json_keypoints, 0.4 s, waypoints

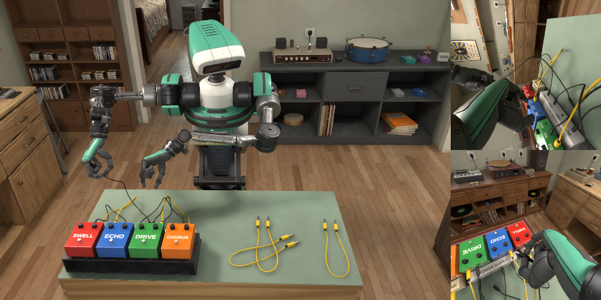R 576 -363 249, 25 45 -86, 68 -71 -17, 0, tips 19 35 106, 20 55 108, 7 45 62, -10 43 56, -22 41 51. L 521 -228 172, 76 -11 -65, 13 99 -1, 16, tips 15 -25 124, 15 -69 125, 6 -43 74, -10 -40 66, -22 -39 59. Base. Camera 1599 117 992, -85 -5 -53, -4 100 -3
{"right": {"points": [545.9, -416.6, 352.2, 568.8, -355.8, 250.8, 582.5, -370.1, 247.3], "thumb": [18.8, 35.1, 106.5], "index": [19.8, 55.2, 107.7], "middle": [6.6, 45.3, 62.3], "ring": [-10.0, 42.9, 55.8], "little": [-21.7, 41.4, 50.9]}, "left": {"points": [430.6, -215.4, 249.4, 523.6, -210.2, 171.6, 518.8, -245.8, 171.9], "thumb": [15.0, -25.1, 124.0], "index": [15.0, -68.8, 125.2], "middle": [6.3, -43.3, 74.4], "ring": [-9.6, -39.8, 66.2], "little": [-21.6, -38.8, 59.5]}, "base": [0.0, 0.0, 0.000]}

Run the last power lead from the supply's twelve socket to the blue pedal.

{"right": {"points": [541.9, -436.0, 419.0, 566.3, -348.4, 340.0, 584.2, -357.5, 338.0], "thumb": [18.7, 41.3, 104.2], "index": [20.1, 48.1, 103.2], "middle": [6.7, 44.5, 62.9], "ring": [-10.1, 43.2, 55.6], "little": [-20.9, 40.0, 52.2]}, "left": {"points": [435.3, -217.1, 255.6, 522.0, -203.1, 171.7, 520.0, -241.0, 171.8], "thumb": [15.0, -23.0, 124.0], "index": [15.0, -69.8, 125.2], "middle": [6.4, -43.3, 73.4], "ring": [-9.7, -39.9, 66.3], "little": [-21.4, -38.8, 59.4]}, "base": [0.0, 0.1, 0.000]}
